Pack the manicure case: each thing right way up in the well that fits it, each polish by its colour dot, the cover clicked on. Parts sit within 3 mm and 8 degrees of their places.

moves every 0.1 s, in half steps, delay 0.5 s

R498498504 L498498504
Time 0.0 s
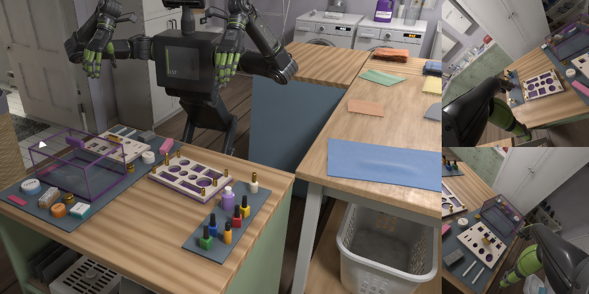C530 R397603563500600500470500405096t515488623i521606624m504606625r487607622l472604602e352600619 L505594534500600500530500595096t515512623i521394624m504394625r487393622l472396602e558603575

hold
Li501500500r500511501l500502501
Li502500500m501500500r500542494l502524507
R499498502 Lm502500500r502564467l506554496
Li502500500r503552448l507561468
Lr502524456l504538454
Ll502512463
Lr500500495l500500483
Lr500499495l501500495
L497498503500502500500r500499496
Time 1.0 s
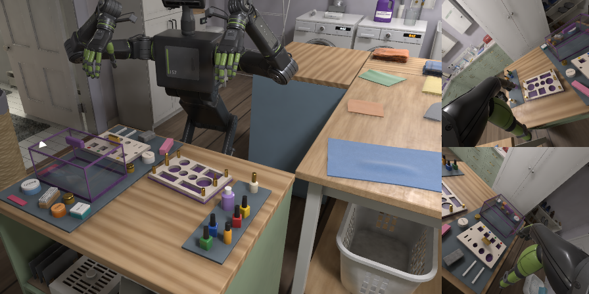C530 R396603563500600500470500405096t515488623i521606624m504606625r487607622l472604602e352600619 L505594534500600500530500595096t515512623i523395624m505394625r488436614l474422609e558603575

L491500505500506500500t500499500i500501500m500501500l500500499e505498504
L486506507500510500500r500500499l500500499e507498505
L483510510500514500500i500502501e507500505
L475512514500518500500t500498501m500502500e508500506
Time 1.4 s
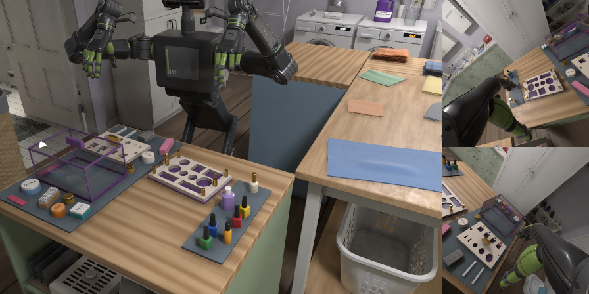C530 R397603563500600500470500405096t515488623i521606624m504606625r487607622l472604602e352600619 L505594534500600500530500595096t515512623i524395624m506394625r490460570l479461562e558603575

L471516514500522500500t500497501i500502501m500501500e508500506
L463518515500528500500i500502500m500503500e506504502
L458524517500530500500t500497501i500501500m500501500e499512497
L456524519499532502500t500495501m500502500
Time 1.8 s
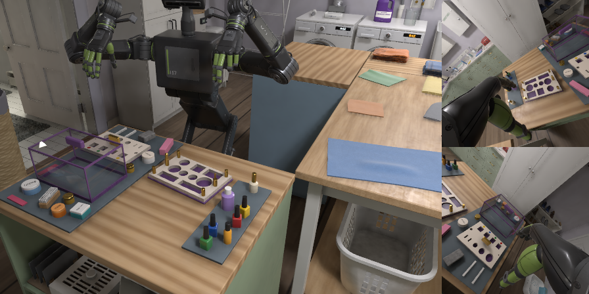C530 R397603563500600501470500405096t515488623i521606624m504606625r487607622l472604602e352600618 L503595534500600500534500594096t515511623i524396624m506394625r490460567l478461560e559603575

L454524518499534502500t500488502i500504501m500505500r500500498l500499498
L454524518500534500500t500498500i500502500m500502500r500500499l501500500
L456526519500534500500t500489501i500508501m500507500r500500498l500500499
L456526517500532500500t500502499i500503500m500504500r500500501l500500501
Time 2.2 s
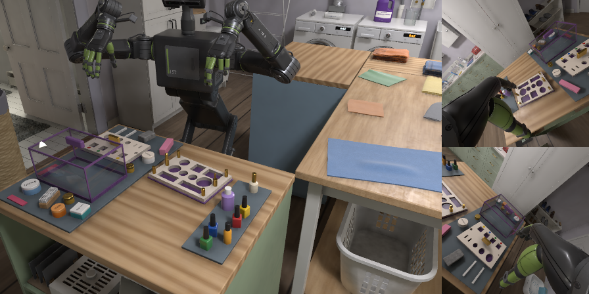C530 R397603563500600500470500405096t515488623i521606624m504606625r487607622l472604602e352600619 L497599537500600500550499587096t515509624i524398625m506396625r490460566l479461560e560603576

L456526517500532500500t500494501i500503501m500505501r501500500
L457526515499532502500t500486500i499507501m500509500r500499498l501499498
L456526517499534502500t500499500i500500499m500503500r500500501l501500500
L456528517500534500500t500494500i500503500m500505500r500500499l500500499
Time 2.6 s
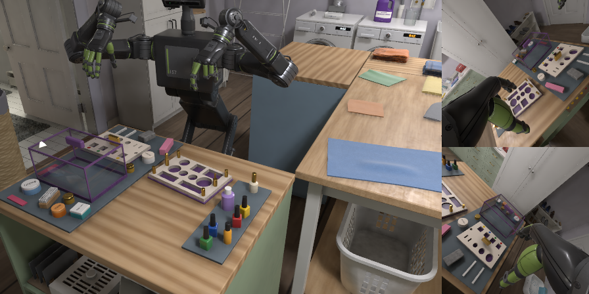C530 R397603563500600500470500405096t515488623i521606624m504606625r487607622l472604602e352600619 L487605540500600500570500571085t515500626i524401626m506400625r490460565l479461558e558607574

L456528519500532500500t500508499i500499499m501499500r500500502l500501502
L456530519500532500500t500504499i500502500m501500500r500500501
L455530520500532500500i500501499m500500499
L453532520500534500500t500501499i500502500m500501500
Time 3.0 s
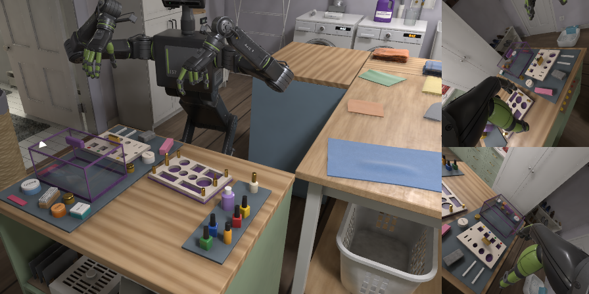C530 R396603563500600500470500405096t515488623i521606624m504606625r487607622l472604602e352600619 L478611543500600500586500552073t515495626i524406627m506407626r490460565l479461559e554611572

L454534518500534500500i500499500m500502500
L452534517500532500500t500489500i500504500m500507500r500500498l500499498
L451534519500532500500t500497500i500503500m500503500r499500500l500499500
L451534519499532502500t500498500
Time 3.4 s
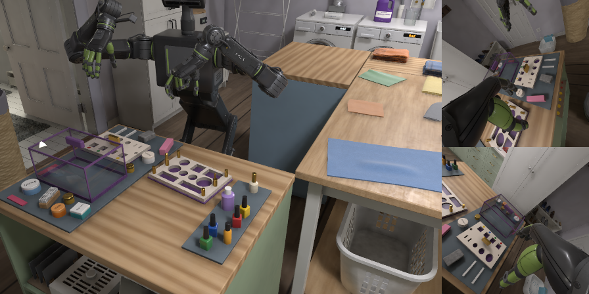C530 R396603563500600500470500405096t515488623i521606624m504606625r487607622l472604602e352600619 L468618546500600500596500528071t515495625i523408626m506409626r490460566l479461559e548615569

L452536521499532502500t500501500i500499500m500501500r500500501l500500501e461516490
L453540524500534500500t500494500i500502500m500505500r500500499l500500499
L454540522500534500500t500497500i500501500m500502500r501500500l500501500
L452540521500534500500t501488499i500506500m500506499r500500498l501500498
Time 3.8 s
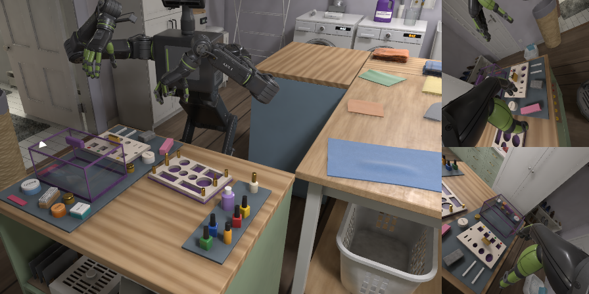C530 R396603563500600500470500405096t515488623i521606624m504606625r487607622l472604602e352600619 L457626550501600500600499503069t515494625i523409626m506412625r490460566l479461559e540620566

L455540520500532500500t500501500i500503500m500501500r500500501l501500501
L458538517500530500500i500503500m500500501
L462532515499526502500t499505500i500502500m500499501
L467526512499522502500
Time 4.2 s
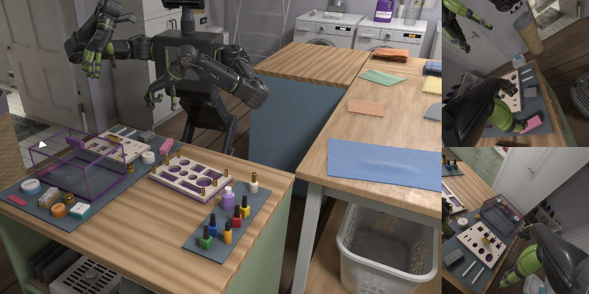C530 R396603563500600500470500405096t515488623i521606624m504606625r487607622l472604602e352600619 L447634554500600500598500478062t515491625i523412626m506416625r490460566l478460559e531624563

L473522513500518500500i500501500
L480516511500516500500t500499500i500501500
L485510509500512500500
L491504505
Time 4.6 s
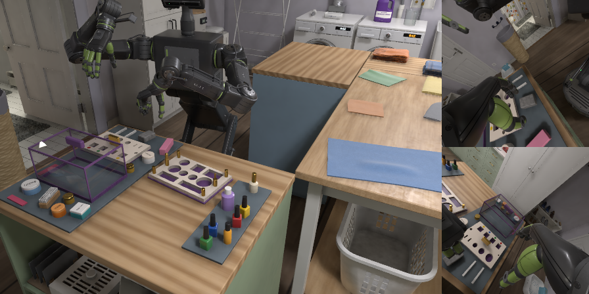C530 R396603563500600500470500405096t515488623i521606624m504606625r487607622l472604602e352600619 L436644558501600500589499454054t515486625i523416626m506419625r490460566l479461559e520628562

hold
hold
hold
hold
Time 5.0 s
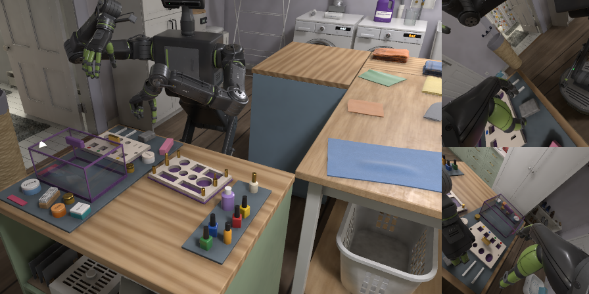C530 R396603563500600500470500405096t515488623i521606624m504606625r487607622l472604602e352600619 L430649561500600500581500441055t515488624i523418626m506418626r490460566l479461560e513630563

hold
L503494503
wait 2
L502500501
L502504501
L502508501
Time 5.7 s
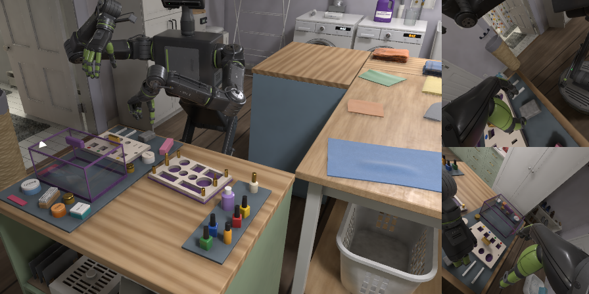C530 R396603563500600500470500405096t515488623i521606624m504606625r487607622l472604602e352600619 L428650561500600500580500439054t515487625i523418626m506418626r490460566l479461560e511631563

L502514501
L502520501
L501528503
L503534503
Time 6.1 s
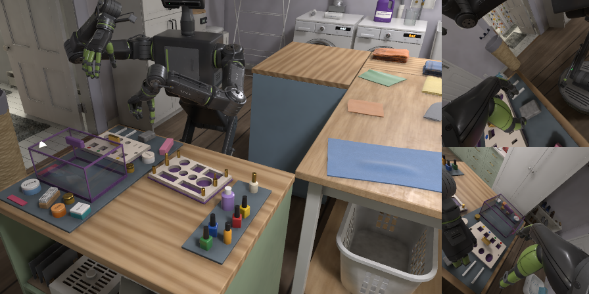C530 R396603563500600500470500405096t515488623i521606624m504606625r487607622l472604602e352600619 L429650561500600500580500439054t515487625i523418626m506418626r490460566l479461560e511631563

L503536503
L504536502499500502500
L504530502
L503524503
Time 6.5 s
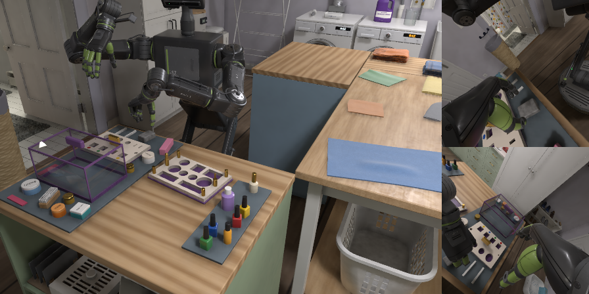C530 R396603563500600500470500405096t515488623i521606624m504606625r487607622l472604602e352600619 L429653561500600500580500439054t515487625i523418626m506418626r490460566l479461560e512632563

L501516503
L502510501
L502504501
hold
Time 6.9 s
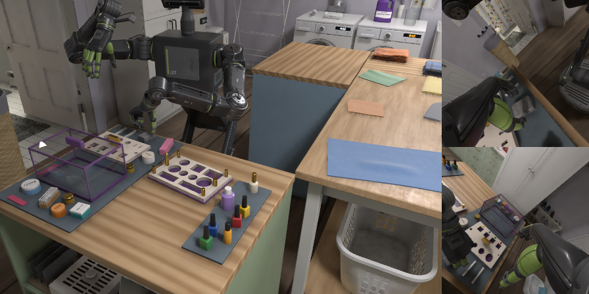C530 R396603563500600500470500405096t515488623i521606624m504606625r487607622l472604602e352600619 L429661561500600500580500439054t515487625i523418626m506418626r490460566l479461560e513637565

hold
Lt500494500i500506500m500507500
Lt500488500i500512500m500513500
Li500512500m500513500
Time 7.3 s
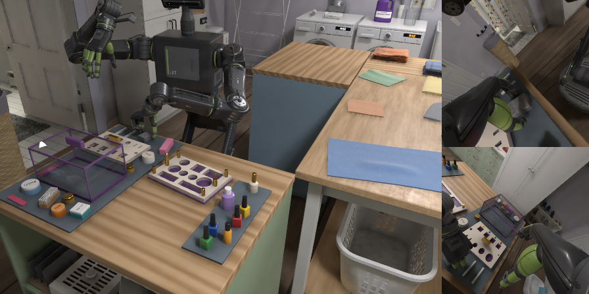C530 R396603563500600500470500405096t515488623i521606624m504606625r487607622l472604602e352600619 L429665561500600500580500439054t515487625i523418626m506418626r490460566l479461560e514639565

Lt500498499i500502499m500502499
Lt501492498i500504499m500504498r500500498l500500499
Lt501484496i500507498m500507497r500500497l500500497
Lt502480495i499510498m500509497
Lt501482496r500500497l501500497
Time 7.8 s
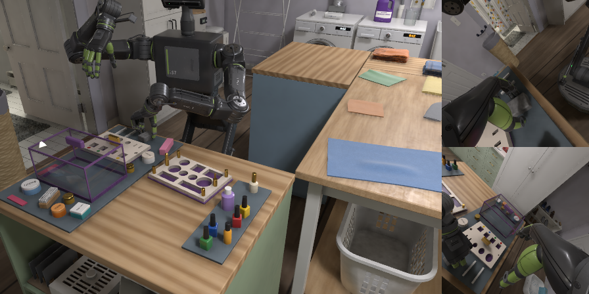C530 R396603563500600500470500405096t515488623i521606624m504606625r487607622l472604602e352600619 L429666561500600500580500439043t515482625i523424626m506425626r490460566l479461560e514639565

Lt501481496i499510498m499510497r500500497l501499498
Ll501499498
Lr500500497l500500498
Lt502481495l500500498
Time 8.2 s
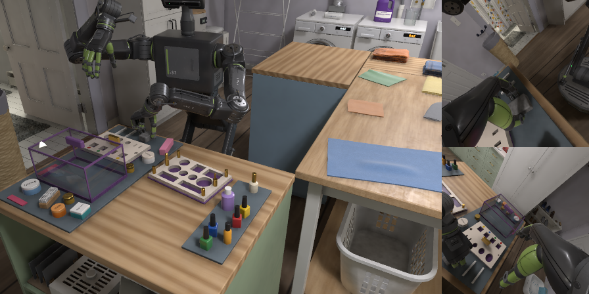C530 R396603563500600500470500405096t515488623i521606624m504606625r487607622l472604602e352600619 L429666561500600500580500439034t515478624i524429625m506429625r490460565l479461559e514639565

hold
Lr500499497l500499498
L502490501
L502480501
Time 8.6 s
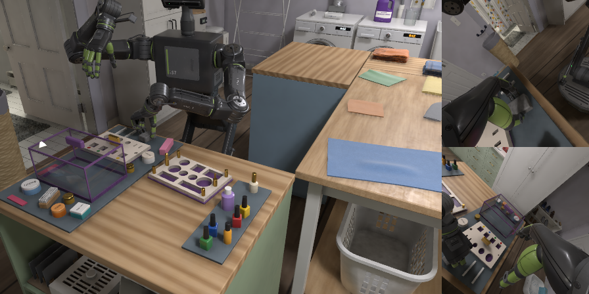C530 R396603563500600500470500405096t515488623i521606624m504606625r487607622l472604602e352600619 L429666561500600500580500439033t515477624i524429625m506429625r490460561l479460555e514639565

L500468500r500499499l500499499
L500456500e495472491
L504442495500498500500
L513436490500492500500r499499499l500500499
L526442478500482500500
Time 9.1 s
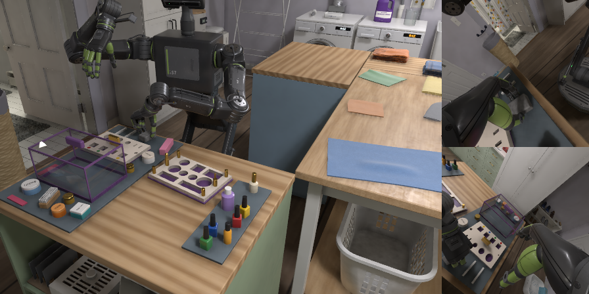C530 R396603563500600500470500405096t515488623i521606624m504606625r487607622l472604602e352600619 L429665561500600500580500439033t515477624i524429625m506429625r490459557l479459552e514639565

L540456467500472500500
L546476461500468500500
L548492457500468500500
L549498455500468500500
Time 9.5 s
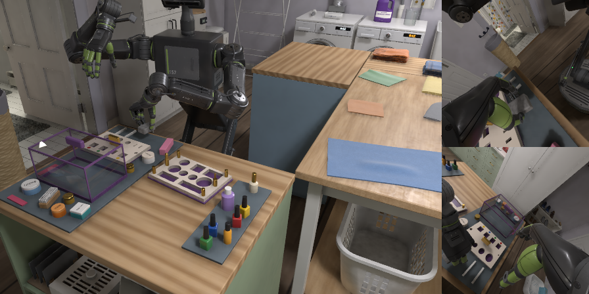C530 R396603563500600500470500405096t515488623i521606624m504606625r487607622l472604602e352600619 L430654560500600500580500441033t515477624i524429625m506429625r490458557l478458551e513634564

L548500457500466500500
L548498457500466500500
L548496457498468499500
L548494457498466499500
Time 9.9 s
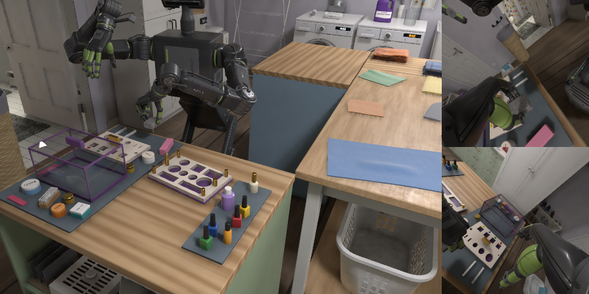C530 R396603563500600500470500405096t515488623i521606624m504606625r487607622l472604602e352600619 L438647552500600500591500459033t515477624i524429625m506429625r490458556l478458551e521630563

L548496457500466500500
L548498457500468500500
L549500455500468500500e537490511
L549498455500466500500
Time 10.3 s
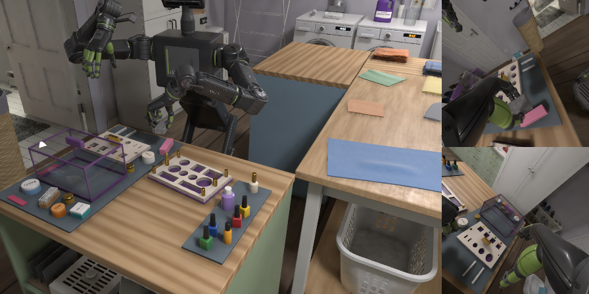C530 R396603563500600500470500405096t515488623i521606624m504606625r487607622l472604602e352600619 L449647542500600500599500483033t515477624i524429625m506429625r490458556l478458551e532630565

L549496455498466499500
L545498458498468499500
L547500459500468500500
L545498458500466500500i499511497r500499500
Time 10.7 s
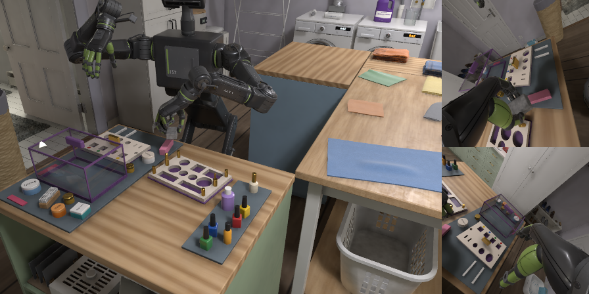C530 R396603563500600500470500405096t515488623i521606624m504606625r487607622l472604602e352600619 L459647532500600500600500508033t515477624i524429625m506429625r490458556l478458551e540629567

L545498458498466499500
L545498458498468499500
L548498457500466500500
L548496457500466500500
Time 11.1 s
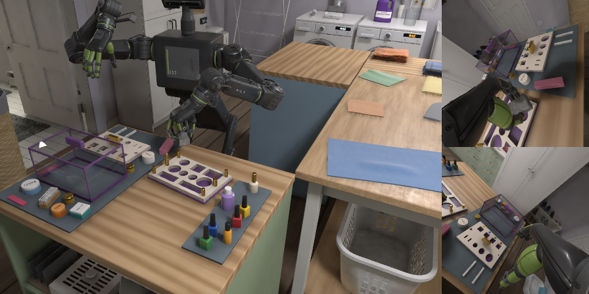C530 R396603563500600500470500405096t515488623i521606624m504606625r487607622l472604602e352600619 L470647522500600500594500533033t515477624i524429625m506429625r490458556l478458551e548627570

L548496457498466499500m500508498
L545498458498468499500
L542506461500470500500
L534524469500474500500
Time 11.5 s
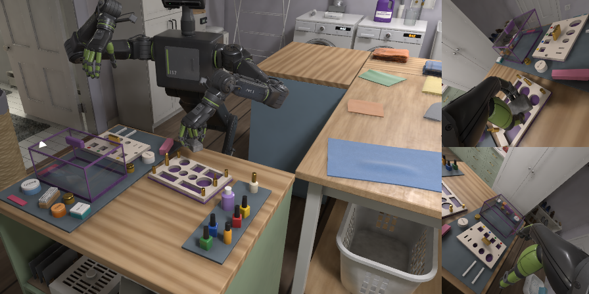C530 R397603563500600500470500405096t515488623i521606624m504606625r487607622l472604602e352600619 L480647512500600500583500556033t515477624i524430625m506430625r490457556l478458551e552626572

L527542476498480499500
L513548488
L503542497
L499530502500498500500e503506503
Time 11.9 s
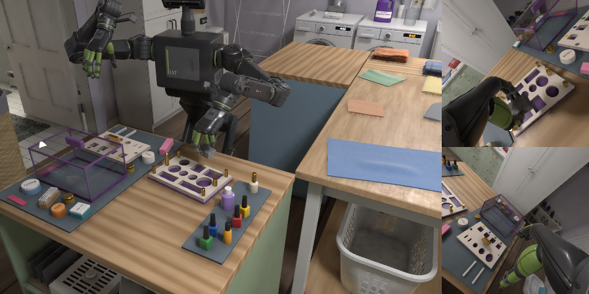C530 R397603563500600500470500405096t515488623i521606624m504606625r487607622l472604602e352600619 L491647502500600500566500575033t515477624i524430625m506429625r490457556l478458551e554625573

L498520504
hold
L498500504
L499496502
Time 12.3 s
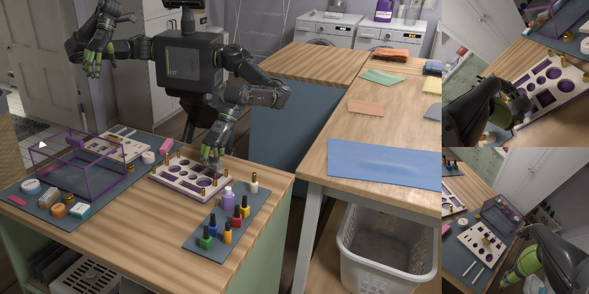C530 R397603563500600500470500405096t515488623i521606624m504606625r487607622l472604602e352600619 L496657497500600500557500583033t515477624i524430625m506430625r490457556l478458551e555628574

hold
hold
hold
hold
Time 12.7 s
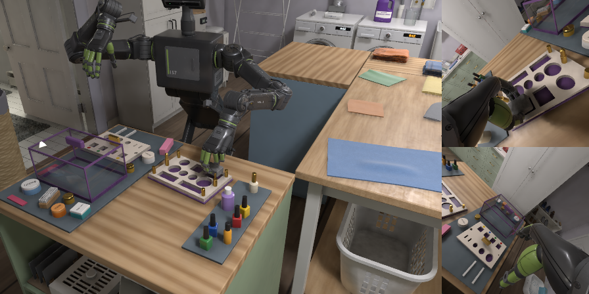C530 R397603563500600500470500405096t515488623i521606624m504606625r487607622l472604602e352600619 L496661497500600500556500583033t515477624i524430625m506430625r490457556l478458551e556629575

L497496503
hold
L497496503
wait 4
L501500503
L501502503500502500500
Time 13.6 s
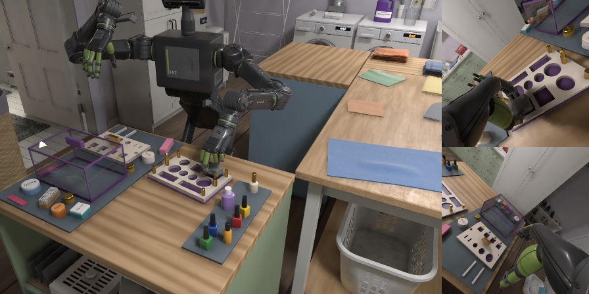C530 R397603563500600500470500405096t515488623i521606624m504606625r487607622l472604602e352600619 L496661497500600500556500583033t515477624i524430625m506430625r490457556l478458551e556629575

L501502503
L499502502
L499504502
L499506502
L501506503
L501504503t503481495i498511497
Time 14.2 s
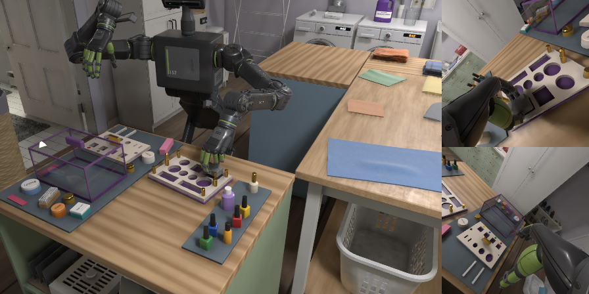C530 R397603563500600500470500405096t515488623i521606624m504606625r487607622l472604602e352600619 L496661497500600500556500583033t515477624i524430625m506430625r490457556l478458551e556630575

L499504502
L499504502
L501504503
L503504503
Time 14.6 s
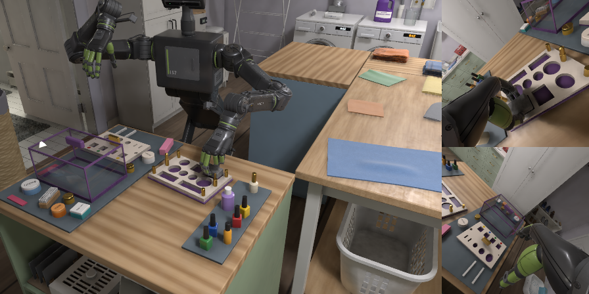C530 R397603563500600500470500405096t515488623i521606624m504606625r487607622l472604602e352600619 L496663497500600500557500583033t515477624i524430625m506430625r490457556l478458551e556630575

L501504503
L501502503
hold
L499500502
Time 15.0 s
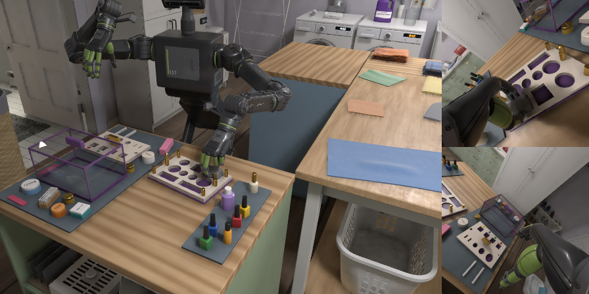C530 R396603563500600500470500405096t515488623i521606624m504606625r487607622l472604602e352600619 L496664497500600500557500582033t516477624i523430625m506430625r490457556l478458551e556631575

hold
hold
hold
Lt501490498i499506499m500504499
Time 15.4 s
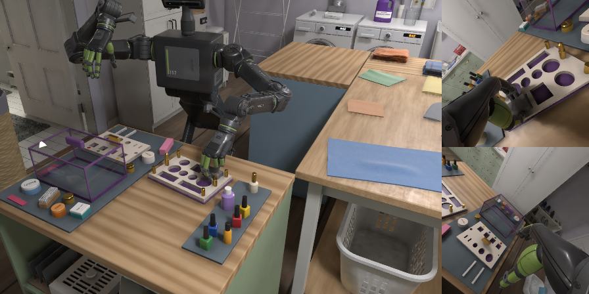C530 R396603563500600500470500405096t515488623i521606624m504606625r487607622l472604602e352600619 L496665497500600500557500582033t515477624i523429625m506429625r490457556l478458551e556631576

Lt499500500i500501500m500501500
Lt500502500i500498500m500498500
Lt500504500i500496500m500496500
Lt500504500i500495500m500495500
hold
Li500499500r500501502l500501501
Lr500500504l501502505
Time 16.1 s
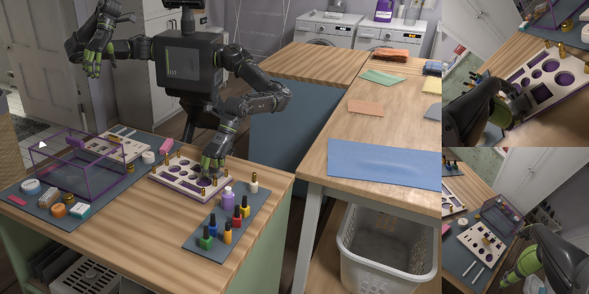C530 R397603563500600500470500405096t515488623i521606624m504606625r487607622l472604602e352600619 L496665497500600500557500582034t515478624i523429625m507429626r490457556l478458551e556631576

L498492504i500499500r500501504l501501504
L498484504i500499500r500502506l501502504
L499476502r500502505l500501505
L498470504r500500503
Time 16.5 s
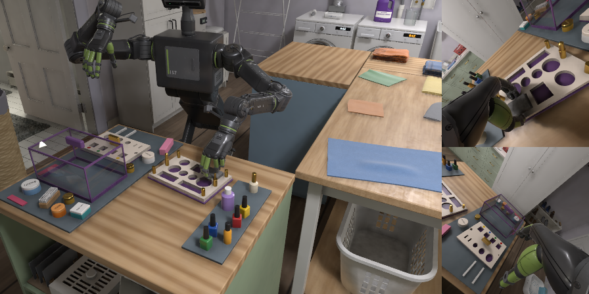C530 R397603563500600500470500405096t515488623i521606624m504606625r487607622l472604602e352600619 L496666497500600500556500583043t515482624i523424625m507424626r490457556l478458551e556631576

L498470504r500500502
L498474504r500500502
L499482502
hold
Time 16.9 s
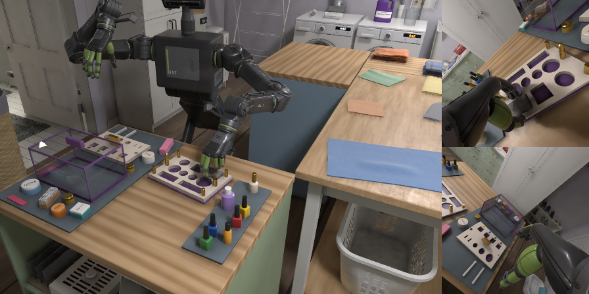C530 R397603563500600500470500405096t515488623i521606624m504606625r487607622l472604602e352600619 L496664497500600500556500583045t515483624i523423625m507423626r490458561l479460555e556631576

hold
hold
L497488503
L494478504
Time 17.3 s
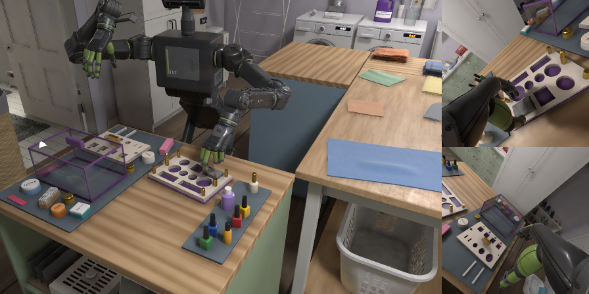C530 R397603563500600500470500405096t515488623i521606624m504606625r487607622l472604602e352600619 L496659497500600500556500583045t515483624i523423625m507423626r490459565l478461559e556629575

L489464506
L481458509t500501500i500499500m500499499
L465458518
L446466526t500502500i500498500m500498500
L431480532
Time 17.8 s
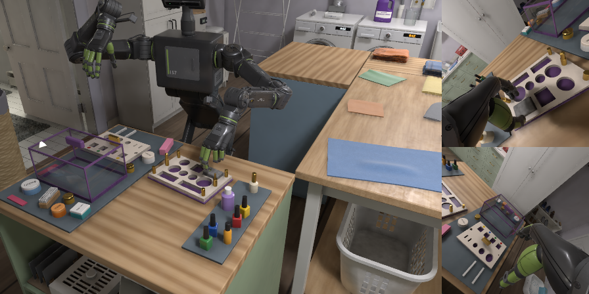C530 R397603563500600500470500405096t515488623i521606624m504606625r487607622l472604602e352600619 L496657497500600500556500583045t515483624i523423625m507423626r490459566l478461559e555628575

L420492536t500503500i500498500m500498500
L415498539501500498500e460498481
L416500537t500503500i500498500m500497500
L413500538
